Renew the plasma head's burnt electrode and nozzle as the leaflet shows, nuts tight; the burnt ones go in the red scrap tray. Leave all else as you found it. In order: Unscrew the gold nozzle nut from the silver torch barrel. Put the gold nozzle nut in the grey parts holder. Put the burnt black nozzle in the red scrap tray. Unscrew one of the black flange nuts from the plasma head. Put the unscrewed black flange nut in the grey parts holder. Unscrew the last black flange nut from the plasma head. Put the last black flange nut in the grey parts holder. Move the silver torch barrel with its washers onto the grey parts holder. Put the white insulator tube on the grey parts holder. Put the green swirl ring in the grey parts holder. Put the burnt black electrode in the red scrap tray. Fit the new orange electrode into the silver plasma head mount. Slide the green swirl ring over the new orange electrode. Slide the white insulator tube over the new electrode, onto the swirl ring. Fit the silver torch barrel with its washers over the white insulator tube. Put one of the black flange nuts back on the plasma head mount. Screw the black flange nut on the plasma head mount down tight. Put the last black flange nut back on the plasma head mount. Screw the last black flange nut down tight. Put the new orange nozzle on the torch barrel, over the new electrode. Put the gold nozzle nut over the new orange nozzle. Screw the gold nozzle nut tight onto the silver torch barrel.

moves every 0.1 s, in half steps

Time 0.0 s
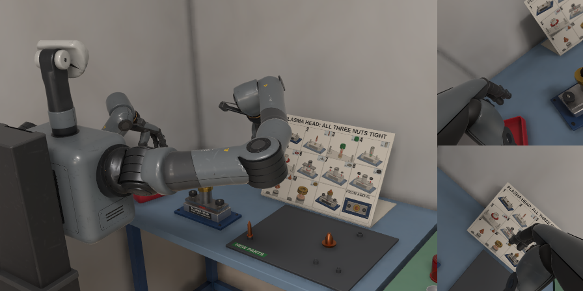C521 R526651624500600501559499581096t517487622i529606624m506607625r482607621e516617515 L434669674500600500441500419096t517513622i529394623m506393625r482393621e360687645

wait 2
Lr501511502
Lr504542495
Lr505563468
Lr504552450
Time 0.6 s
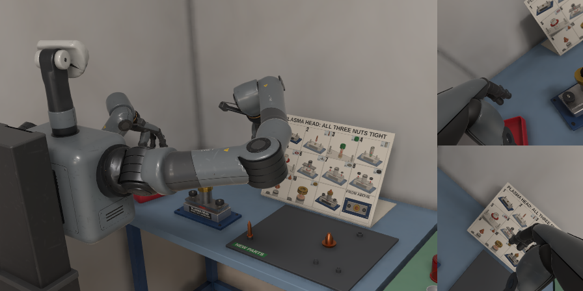C521 R526651624500600501559499581096t517487622i529606624m506607625r482607621e516617515 L434669674500600500441500419096t517513622i529394623m506393625r486436614e360687645

Lr501524456
Lr500505478
Lr500501493
Lr500499495
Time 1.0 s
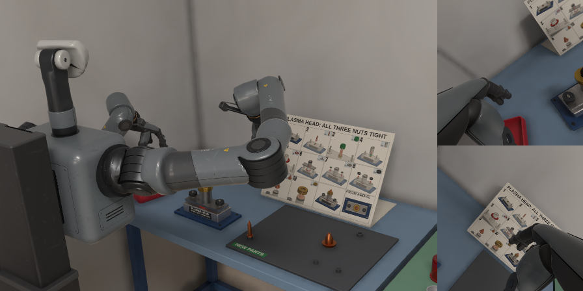C521 R526651624500600501559499581096t517487622i529606624m506607625r482607621e516617515 L434669674500600500441500419096t517513622i529394623m506393625r487461571e360687645

R500496500 L500496500
R500488500e500488500 L500488500e500488500
R500476500e500474500 L500476500e498474498
R498464500e500462500 L498464500e498464498
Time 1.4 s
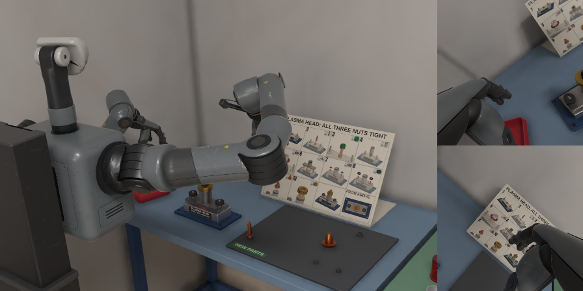C521 R526648624500600501559499581096t517487622i529606624m506607625r482607621e516614515 L434666674500600500441500419096t517513622i529394623m506393625r487459567e360685645

R498456500e500458500 L498456498e502458502
R500446500e500458502 L500448500e507454507
R500452500e500460500 L500452500e505458505
R500458500e500460500 L500458500e502460500
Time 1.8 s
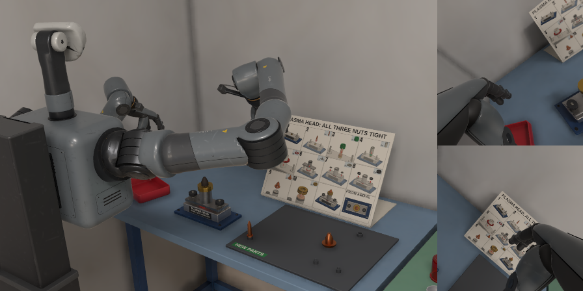C521 R526637624500600501559499581096t517487622i529606623m506607625r482607621e516605516 L434655674500600500441500419096t517513622i529394623m506393625r487459567e361675646

R500462498e500460500 L500460500e500460500
R500460498e500460500 L500460500e498458502
R500458500e500458500 L500458500e498458504
R500460500e500460500 L500460500e500462498
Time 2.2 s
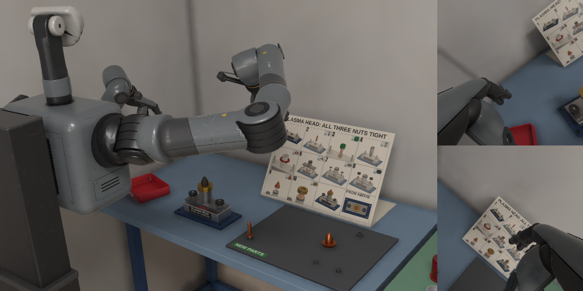C521 R526628624500600501559499581096t517487622i529606624m506607625r482607621e516596516 L434646674500600500441500419096t517513622i529394623m506393625r487459567e361666647

R500462500e500460500 L500462500e500464496
R500462500e500460500 L500462500e500462498
R500460500e500460500 L500460500e500460500
R500460500e500460500 L498460500e498458502
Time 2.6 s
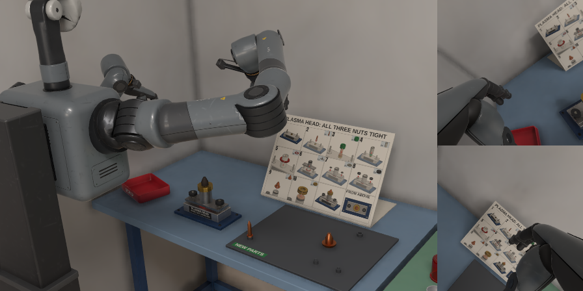C521 R526620624500600501559499581096t517487622i529606624m506607625r482607621e516587516 L434637674500600500441500419096t517513622i529394623m506393625r487459567e361657646

R498460500e500460500 L498460500e498460500
R498460500e500460500 L500460500e500460498
R500460500e500460500 L500460498e500460498
R500464500e500460500 L500464498e496462498
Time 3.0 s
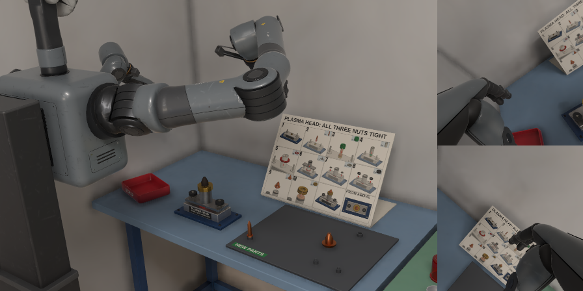C521 R526611624500600501559499581096t517487622i529606624m506607625r482607621e516578516 L434628674500600500441500419096t517513622i529394623m506393625r487459567e361648646

R500472500e500462498 L500474500e491466495
R500486500e500478498 L500486500e493480495
hold
hold
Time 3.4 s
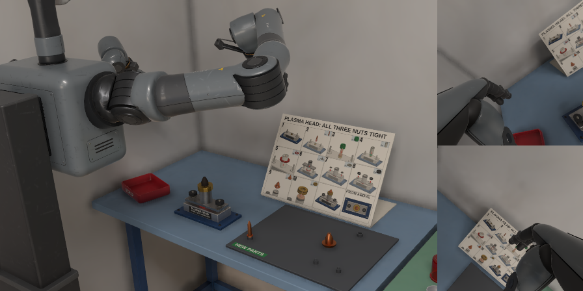C521 R526607624500600501559499581096t517487622i529606623m506607625r482607621e516573515 L434625674500600500441500419096t517513622i529394623m506393625r487459567e360644645

hold
hold
hold
B500500497
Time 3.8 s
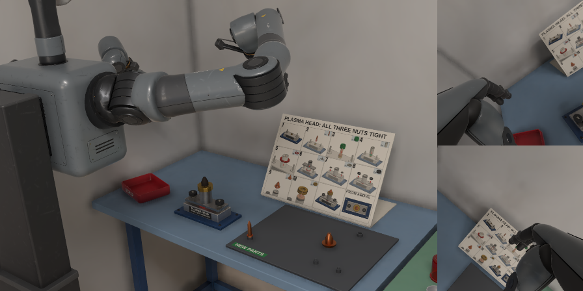C521 R526607624500600501559499581096t517487622i529606623m506607625r482607621e516573515 L434625674500600500441500419096t517513622i529394623m506393625r487459567e360644645

B500500490
B500500478
B500500465
R503500494 B500500453
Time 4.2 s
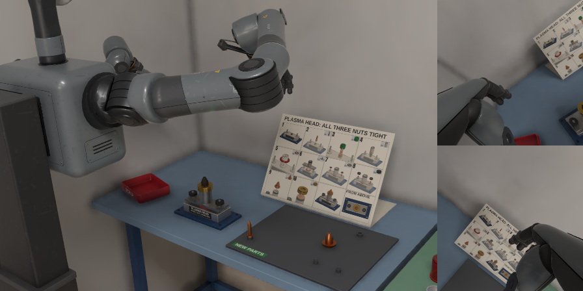C521 R529607616500600501564499577096t517487622i529606623m506607625r482607621e514573508 L441625672500600500437500423096t517513622i529394623m506393625r487459567e365644647

L504498497 B500500445
B500500438
R500498498 B500500432
B500500427
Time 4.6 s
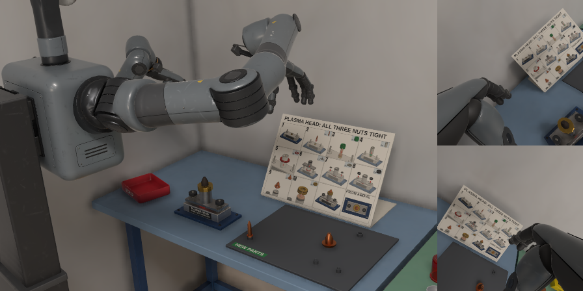C521 R539607589500600501577499564096t517487622i529606623m506607625r482607621e503573486 L462625660500600500424500436096t517513622i529394623m506393625r487459567e383644650

B500500423
L500500498 B500500422
B500500422
R498500498 B500500424
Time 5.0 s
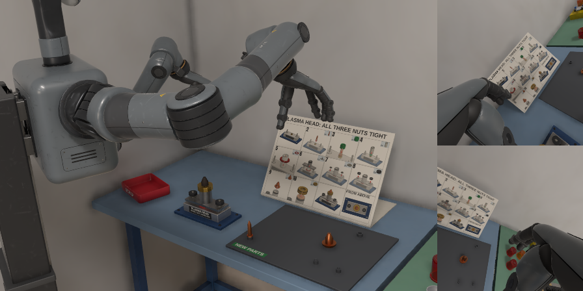C521 R543607554501600501590499544096t517487622i529606623m506607625r482607621e484573462 L485625641500600500411500455096t517513622i529394623m506393625r487459567e406644649

B500500428
B500500435
B500500442
L498500504 B500500451
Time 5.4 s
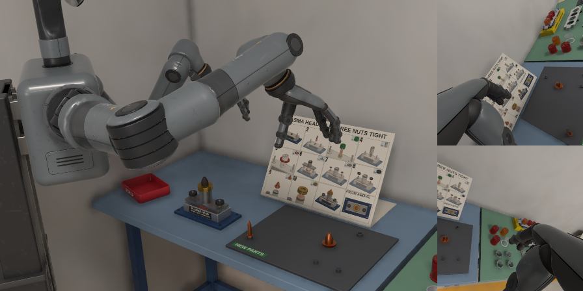C521 R539607523501600501597499525096t517487622i529606623m506607625r482607621e463573445 L500625620500600500403500474096t517513622i529394623m506393625r487459567e425644644

R500500504 B500500461
B500500472
B500500482
R501498504 L500500504
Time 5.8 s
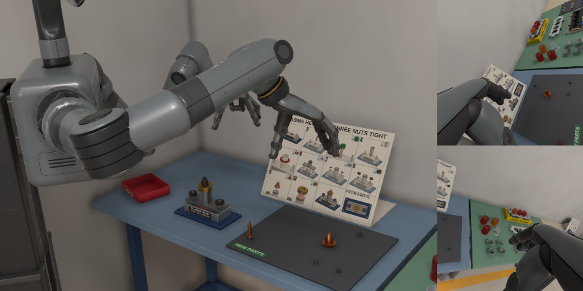C521 R536607509501600501599499516096t517487622i529606623m506607625r482607621e453573439 L506625609500600500401500483096t517513622i529394623m506393625r487459567e433644641

R501498504
hold
hold
hold
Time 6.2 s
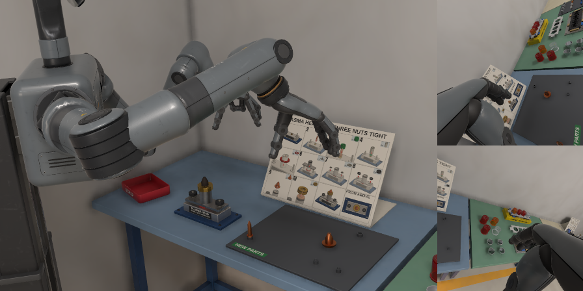C521 R536607510501600500599499516096t517487622i529606623m506607625r482607621e453573439 L506625610500600500401500483096t517513622i529394623m506393625r487459567e433644641

hold
L493512509500496500500t500497501i500503501m500503500
L485528524500490500500t500492502i499508501m500509500
L472546543500484500500t500488502i499511501m500512500
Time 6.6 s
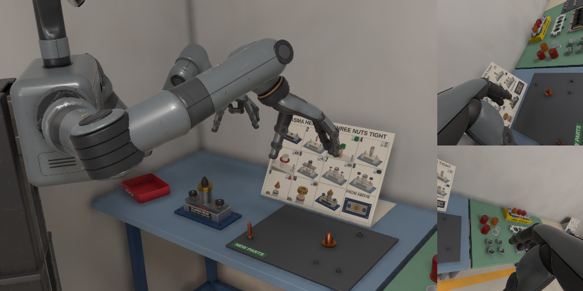C521 R536607509501600501599499516096t517487622i529606623m506607625r482607621e453573439 L504628612500600500402500480096t517510623i529398625m506397625r487459567e429645642

L462560560500478500500t500489501i499512500m500512500
L457566567500476500500t500489500i499511500m500512500
L455566571500476500500t500492500i500505500m500505500
L455566569500474500500t500497500i500504500m500505500
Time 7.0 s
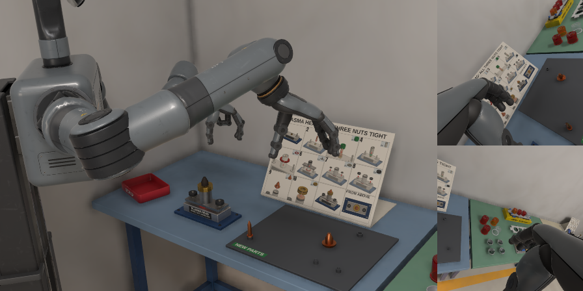C521 R536607510501600500599499516096t517487622i529606623m506607625r482607621e453573439 L495642626500600500407500463068t517496624i527412625m506411625r487459567e407649645

L455568571500474500500t500497500
L457568569500476500500t500484499i499509500m500509499r500500498
L457570567500474500500t500499500i500501500m500501500r500501500
L460576565500472500500i500498500
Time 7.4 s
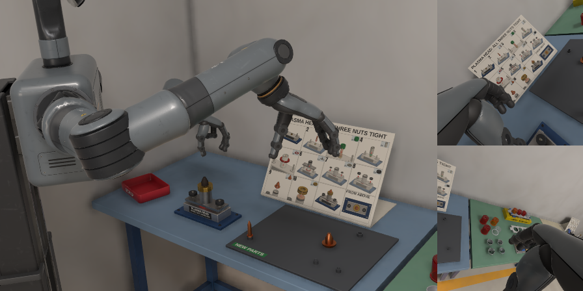C521 R536607510501600501599499516096t517487622i529606623m506607625r482607621e453573439 L485657642500600499416500446053t517486624i527417625m506417624r487460566e385649643

L464580558500472500500r500500501
L470586549502472500500m500498500e445492475
L477588537502472500500e461496475
L487570521500478500500e481502477
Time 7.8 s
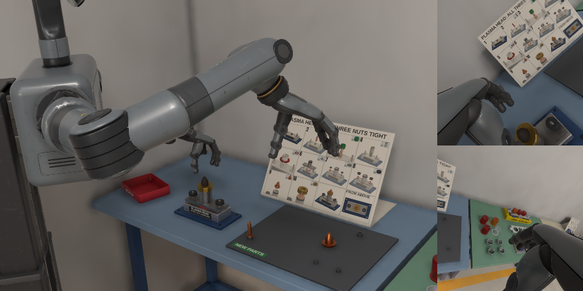C521 R536607510501600500599499516096t517487622i529606623m506607625r482607621e453573439 L479676653500600499429500429064t517493624i527413625m506413624r487460567e373648637

L495548509500484500500
L498524502
hold
hold
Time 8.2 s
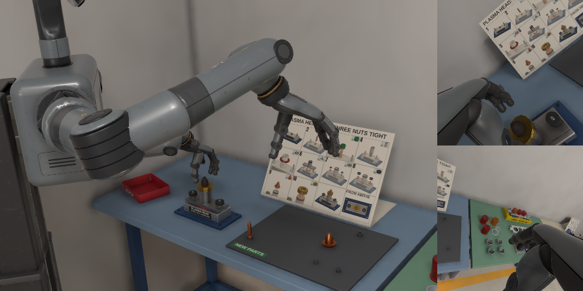C521 R536607510501600500599499516096t517487622i529606623m506607625r482607621e453573439 L478682654500600499434500424064t517494624i527413625m506413624r487460567e372648635

hold
L500504500500526498500
L500508500500552498500
L498510502500560500500
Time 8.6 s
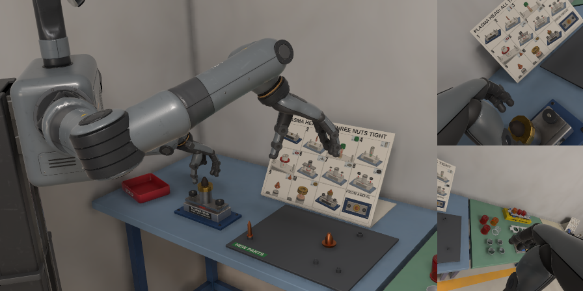C521 R536607509501600501599499516096t517487622i529606623m506607625r482607621e453573439 L478683654500600500421500438064t517494624i527413625m506413624r487460567e368645639

L498510502500560500500
L498512502500562500500e477442570
L498512500498558498500
L498518500498536498500
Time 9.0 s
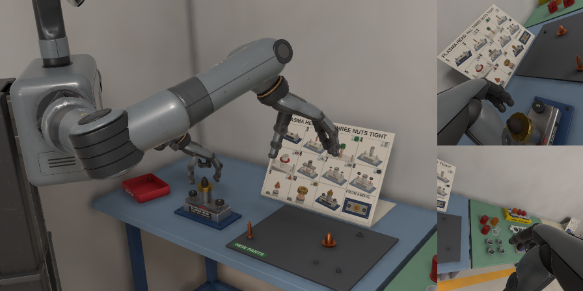C521 R536607510501600500599499516096t517487622i529606623m506607625r482607621e453573439 L477686654500600500402500479064t517494624i527413625m506413624r487460567e363633653

L500522500
L500524500
L500522500
L498514500
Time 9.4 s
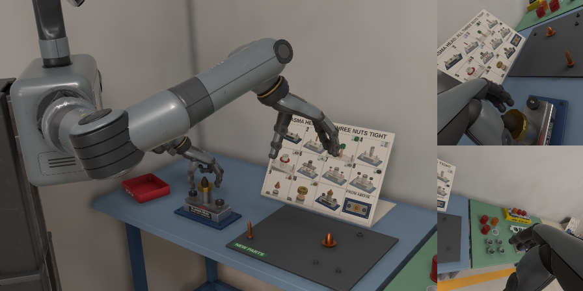C521 R536607509501600500599499516096t517487622i529606623m506607625r482607621e453573439 L477691654501600499401501484064t517494624i527413625m506413624r487460567e364633653

hold
L500500500
hold
Lt500499500i500502500m500503500
Lt500493500i499508500m500508500
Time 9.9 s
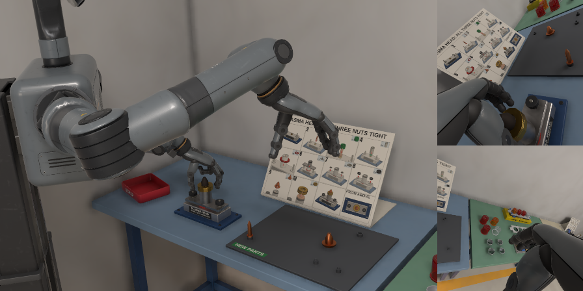C521 R536607510501600500599499516096t517487622i529606623m506607625r482607621e453573439 L477692654501600499401501484063t517493624i527414625m506414625r487460567e364633653

Lt500490500i499512500m500512500
Lt500490500i499512500m500512500
Lt500490500i499507500m500507500
Lt500498499i500502499m500502499
Lt501485497i499507498m500507497r500500498
Lt502474494i499513497m500513496r500500497
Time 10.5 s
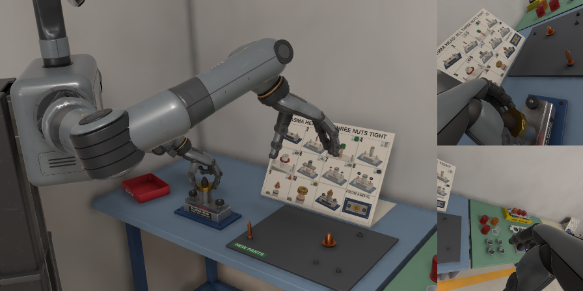C521 R536607510501600500599499516096t517487622i529606623m506607625r482607621e453573439 L478692654501600499401501484045t517485624i526423624m506423624r487460566e364633653

Lt502470493i499516497m500515496
L500498502500490500500t503469492i499518497m500517495r500500497
L500498502500478500500r500500497
L500498502500464500500m500517495r500500497
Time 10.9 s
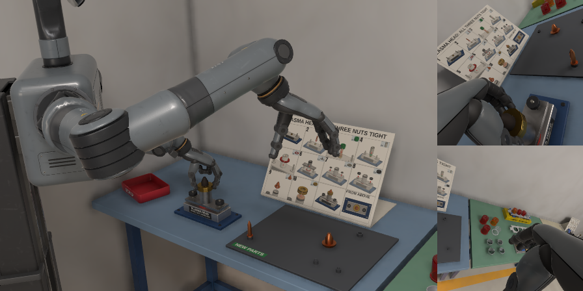C521 R536607509501600500599499516096t517487622i529606623m506607625r482607621e453573439 L478692654501600499403501477043t514484623i526424625m506424624r487460562e364636650

L500498504500454500500t506469492r500500497
L500498504500458500500
L500498502502470502500t509469492r500499497
L498498502502484502500
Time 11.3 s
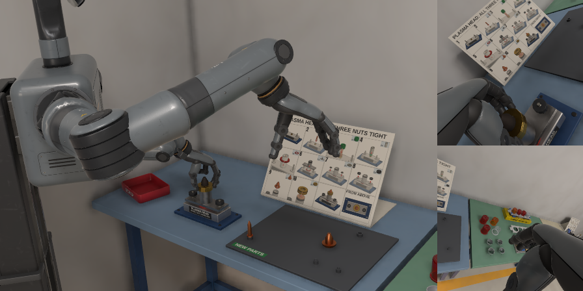C521 R536607509501600500599499516096t517487622i529606623m506607625r482607621e453573439 L478692654501600499413500451043t514484623i526425625m506424624r487459559e365643639

L498498502500494500500
Lr500499498
hold
L498498500500496500500
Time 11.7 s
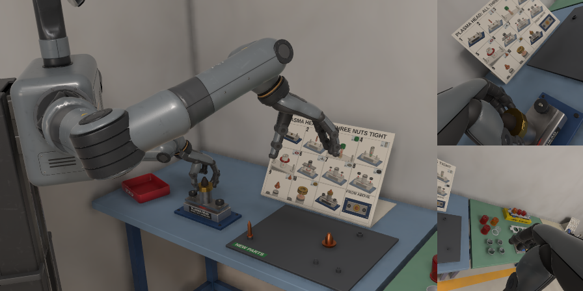C521 R536607510501600500599499516096t517487622i529606623m506607625r482607621e453573439 L477692654501600499414500449043t516484624i526424625m506425624r487458557e365644639

L500498500500484500500
L500498500500468500500
L500498500500444500500e533536444
L500498500500424502500
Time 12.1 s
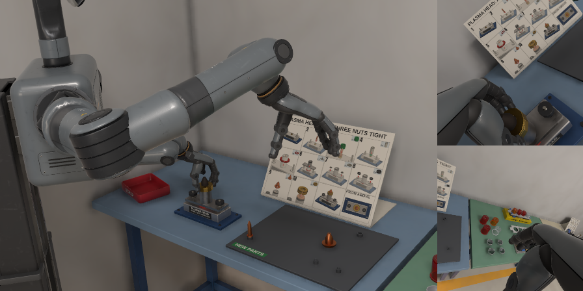C521 R536607510501600500599499516096t517487622i529606623m506607625r482607621e453573439 L477692654501600499429500429043t518484624i526424625m506425624r487458556e369649631

L500498498500414502500t503471493i499516496m500513496r500499500e565540436
L502500496500418500500t503468492i498518496m500515496e567526466
L502500496500436500500e555516493
L500498496500458502500e540508505
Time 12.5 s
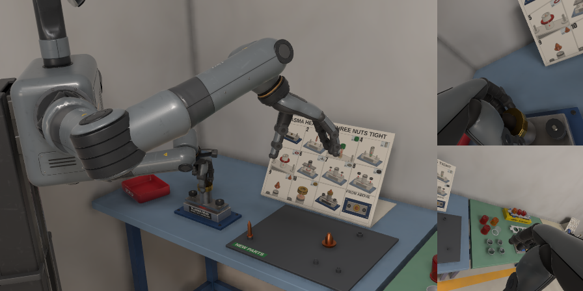C521 R536607510501600500599499516096t517487622i529606623m506607625r482607621e453573439 L477692654501600500480500402043t517484624i526424625m506425624r486457556e382655622

L500498498500480502500
L502500496
R499500496 Lt503472493i499516497m500514496
L500498496500500500500t503470492i499517496m500515495
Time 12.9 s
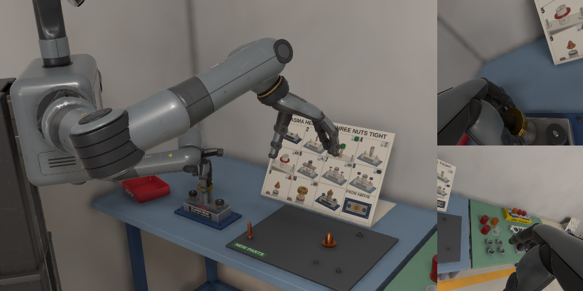C521 R536607510501600500599499516096t517487622i529606623m506607625r482607621e453573439 L477692654501600500489501401043t517484624i526424625m506424625r486457556e385655623

Lt504469492i498518496m500516495
L500500498
R500500500 Lt503476495i499514498m500512497
Lt501492499i500505499m500504499
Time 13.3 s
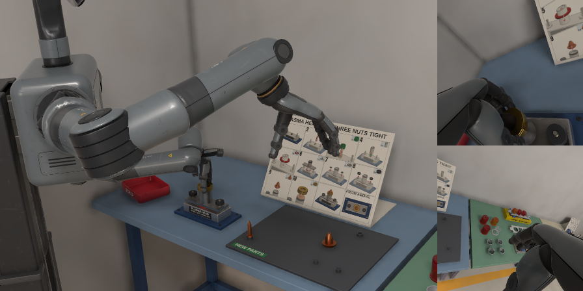C521 R536607510501600500599499516096t517487622i529606623m506607625r482607621e453573439 L477692654501600501490501401043t517484624i526424625m506424625r486457556e385655622

Lt500501500i500499500m500499500
R500500498 Lt500501500i500499500m500499500
Lt500502500i500499500m500499500
Lt500502500i500498500m500498500
Lt500506500i500495500m500495500r500501502
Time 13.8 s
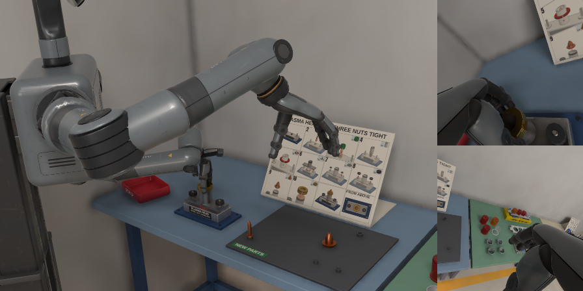C521 R536607509501600500599499516096t517487622i529606623m506607625r482607621e453573439 L477692654501600500490501401050t517487624i527420625m506421625r486457556e385655622

Lt500508500i501490500m500490500r500501505
Lt500506500i501493500r500501505
Lt500502500i500498500m500497500r500501505
Lr500501505
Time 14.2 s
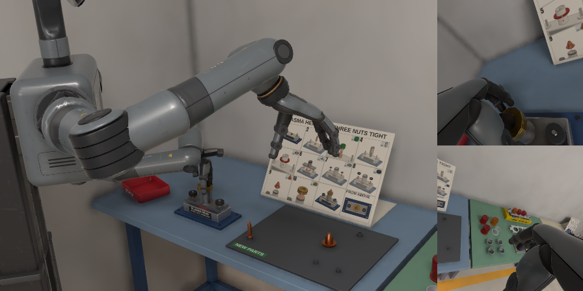C521 R536607509501600500599499516096t517487622i529606623m506607625r482607621e453573439 L478692654501600500489500401064t517493624i527413625m506413625r487459562e385655622

Lr500501504
Lr500501503
hold
hold
L511492507500514500500r500500501
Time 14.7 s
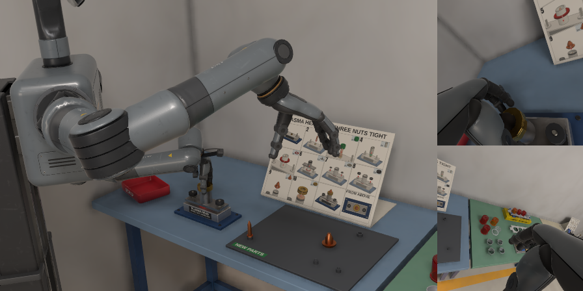C521 R536607509501600500599499516096t517487622i529606623m506607625r482607621e453573439 L478692654501600500489500401063t517493624i527414625m506414625r487460566e385655622

L524488515500526500500
L537492523500532500500e511494542
L545498530500532500500e516494546
L538498535500532500500e509490543
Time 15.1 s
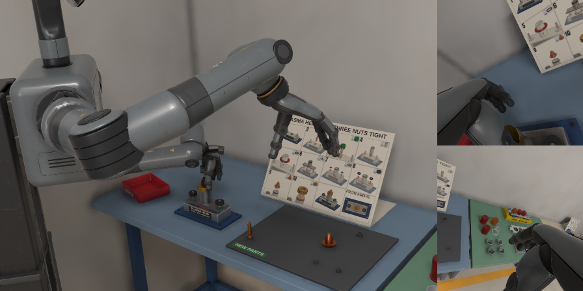C521 R536607509501600501599499516096t517487622i529606623m506607625r482607621e453573439 L485690658500600500468500405067t518497624i527414625m506414625r487460567e387654630

L527498542500532498500t499494500
L507500543500532498500t497493500
L487502541500532500500t496494500
L468502528500532500500t493497500
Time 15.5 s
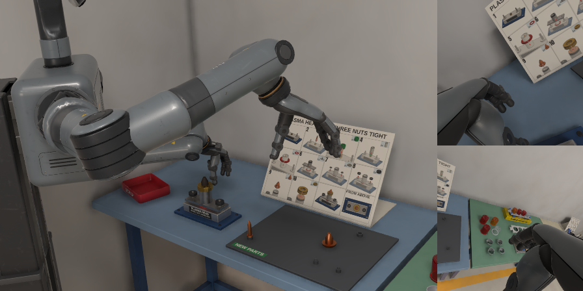C521 R537607509501600501599499516096t517487622i529606623m506607625r482607621e453573439 L489690667501600500446500416058t521488624i527414625m506414625r487460567e384651639

L460500513498530500500t493502500
L454500496498520500500t494506500
L456500480t497509500
L470500466t500509500
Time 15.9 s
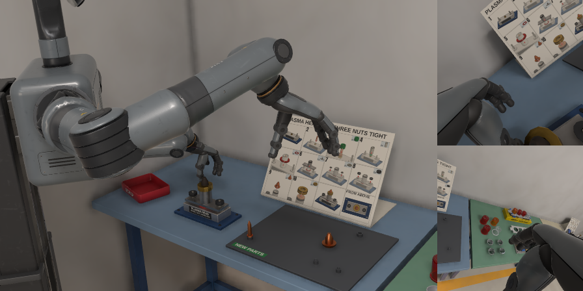C521 R536607510501600500599499516096t517487622i529606623m506607625r482607621e453573439 L480689668501600499435500424057t513487624i527414625m506414625r487460567e373647640

L485502456t502509499
L502502452
L520502452500500500500t506505500
R502502498 L537500464t507501501e534514498
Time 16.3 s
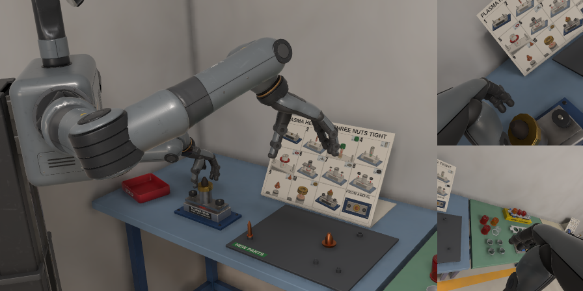C521 R536607510501600500599499516096t517487622i529606623m506607625r482607621e453573439 L479690658501600500434500425068t511498622i527414625m506414625r487460567e372648637

R502502498 L545500479t508498501e544516505
L546500500t506494501e548514506
L544500516t504492500e543510509
R501498504 L530500532t501492500e531502514
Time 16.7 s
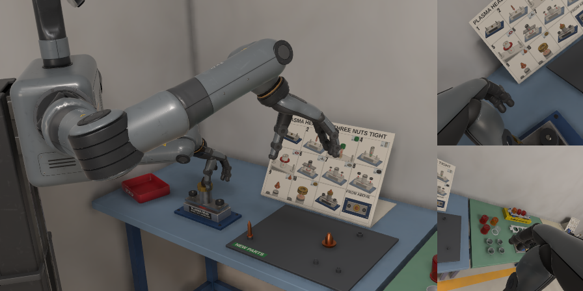C521 R536607509501600501599499516096t517487622i529606623m506607625r482607621e453573439 L489690657501600500434500425067t520497623i527414625m506414625r487460567e381651638

L515500544t499493500e516496516
L496498546t498495500e498492516
L479500542t495496500
R498500504 L461502535t493500500
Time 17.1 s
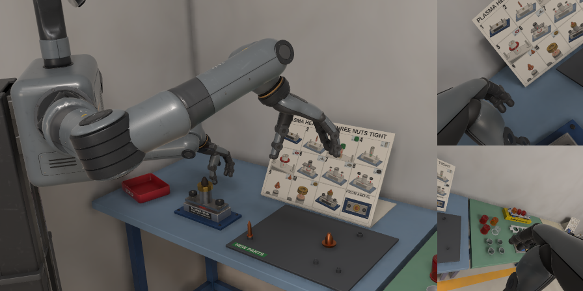C521 R536607509501600500599499516096t517487622i529606623m506607625r482607621e453573439 L490689666501600500435500424057t523487623i527414625m506414625r487460567e382649641

L453502522500500500500t493504500
R496498500 L449502502t494507500
L456500480t496510500
L468500464t498512500
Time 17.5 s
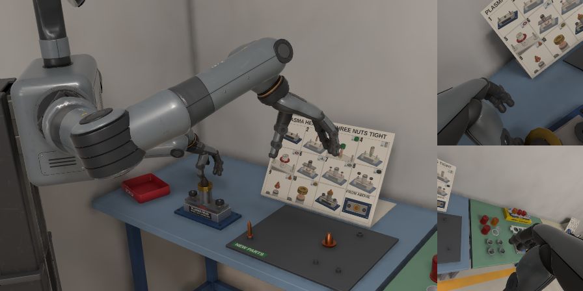C521 R536607510501600500599499516096t517487622i529606623m506607625r482607621e453573439 L480689668501600500435501424055t514485623i527414625m506414625r487460567e373647640

L482500453t500511500
R500502496 L502500450t503510500
R502502496 L520502450t505506501
L537500464t507501501e534514498
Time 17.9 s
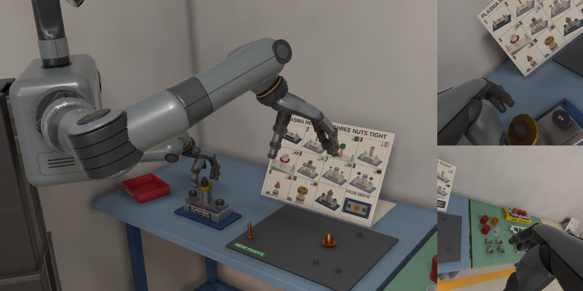C521 R536607509501600500599499516096t517487622i529606623m506607625r482607621e453573439 L479689658501600500434500425070t512500623i527414625m506414625r487460567e372648636

L545500479t507497501
R502500502 L544500500t505494501
L540500517t503491501
L528500532t500491500
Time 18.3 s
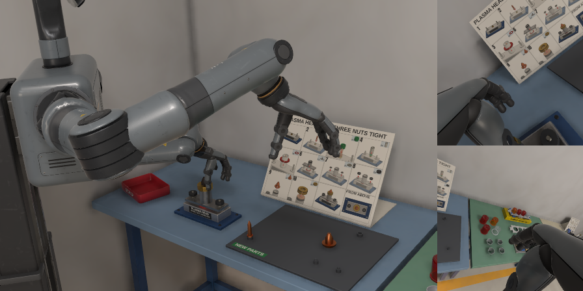C521 R536607509501600500599499516096t517487622i529606623m506607625r482607621e453573439 L489689657501600500434500424068t520498624i527414625m506414625r487460567e382651638

L515500542t499492500
L497500544t497494500
L478500544t495497500
L462500533t493500500
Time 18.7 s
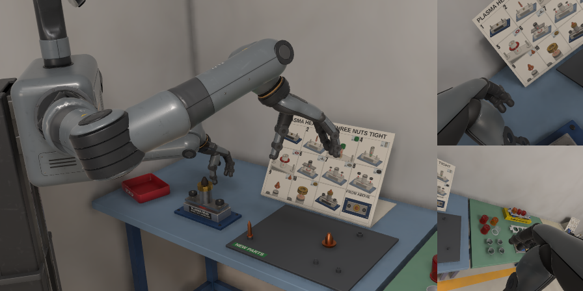C521 R536607509501600500599499516096t517487622i529606623m506607625r482607621e453573439 L490689666501600500435500424057t522487624i527414625m506414625r487460567e383650640

R498498504 L451500520t493503500
R498498502 L450502500t494507499
L456500480t497510499e455488492
R499500496 L468500466t499511500
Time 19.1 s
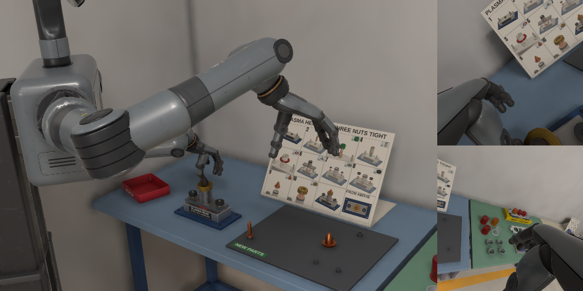C521 R536607510501600500599499516096t517487622i529606623m506607625r482607621e454573439 L480689668501600500435501424056t513486623i527414625m506414625r487460567e373647640

L482502453t502510500
R500500496 L502502450t504509500
L520500452t506505500
R502502498 L535498464t507501501
